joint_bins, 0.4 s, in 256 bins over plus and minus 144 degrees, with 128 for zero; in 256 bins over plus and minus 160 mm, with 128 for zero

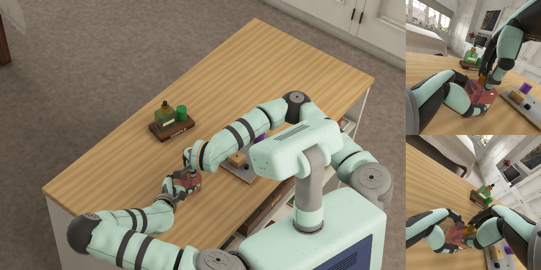R joints 104 28 -78 102 102 -124 156, 502 33 88, 0 -1 -100, 95 -31 0, 24, tips 13 21 105, 19 58 106, 3 58 105. L joints 94 62 -112 119 128 39 15, 503 35 40, 1 -92 -40, -100 -1 0, 34, tips 13 -16 104, 18 -62 105, 3 -63 105. Torso joints 170. Base. Camera -473 699 1544, 55 -39 -74, -55 -83 4

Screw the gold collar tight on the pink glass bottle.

114 135 141 135 111 152 72 94 128 126 128 128 130 128 128 130 128 128 128 128 128 128 128 128 61 128 128 128 128 128 128 128 128 128 128 128 128 128
